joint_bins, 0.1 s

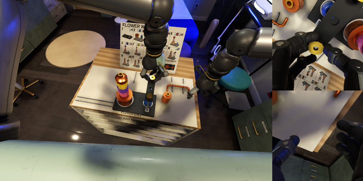R joints 118 55 -130 121 -68 6 -144, 444 -302 992, 0 0 -100, 42 -91 -1, 64, tips 0 -41 145, 23 40 146, 0 40 147, -23 40 147. L joints 118 4 -110 100 -65 22 119, 475 -58 1085, 4 -6 -100, -38 92 -7, 21, tips 0 17 145, 23 -7 145, 0 -21 148, -23 -8 145. Torso joints 804. Base. Head 3 58. Camera 125 1 1516, 53 3 -85, 5 -100 0

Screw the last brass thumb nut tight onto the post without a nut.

129 128 128 128 127 129 128 130 128 128 128 128 128 128 128 128 128 128 128 128 135 125 120 128 137 135 85 13 128 129 129 128 128 128 128 126 130 128 128 128 127 128 128 128 128 128
